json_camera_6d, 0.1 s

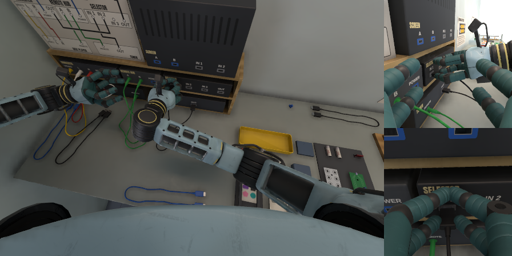R -75 -154 568, 21 -67 72, 98 19 -10, 0, tips 19 -3 129, 19 6 130, -19 14 130, -19 -15 130. L -240 -136 503, 98 -18 0, 15 86 -49, 59, tips 19 38 131, 19 -38 131, -19 -38 131, -19 38 131. Base. Head 0 60. Camera 1376, 0 -50 -87
{"right": {"position": [-0.075, -0.154, 0.568], "rotation": [0.073, -0.721, -0.690, 0.976, 0.194, -0.100], "gripper": 0.000, "thumb": [0.019, -0.003, 0.129], "index": [0.019, 0.006, 0.130], "middle": [-0.019, 0.014, 0.130], "ring": [-0.019, -0.015, 0.130]}, "left": {"position": [-0.240, -0.136, 0.503], "rotation": [-0.090, -0.486, -0.869, 0.151, 0.856, -0.494], "gripper": 0.059, "thumb": [0.019, 0.038, 0.131], "index": [0.019, -0.038, 0.131], "middle": [-0.019, -0.038, 0.131], "ring": [-0.019, 0.038, 0.131]}, "base": [0.000, 0.000, 0.000], "head": [0.001, 1.052]}

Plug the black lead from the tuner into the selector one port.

{"right": {"position": [-0.073, -0.158, 0.572], "rotation": [0.063, -0.691, -0.720, 0.976, 0.194, -0.100], "gripper": 0.000, "thumb": [0.019, 0.019, 0.114], "index": [0.019, -0.027, 0.104], "middle": [-0.019, -0.022, 0.107], "ring": [-0.019, 0.021, 0.107]}, "left": {"position": [-0.240, -0.136, 0.503], "rotation": [-0.089, -0.487, -0.869, 0.151, 0.856, -0.495], "gripper": 0.060, "thumb": [0.019, 0.037, 0.131], "index": [0.019, -0.038, 0.131], "middle": [-0.019, -0.038, 0.131], "ring": [-0.019, 0.037, 0.131]}, "base": [0.000, 0.000, 0.000], "head": [0.001, 1.052]}
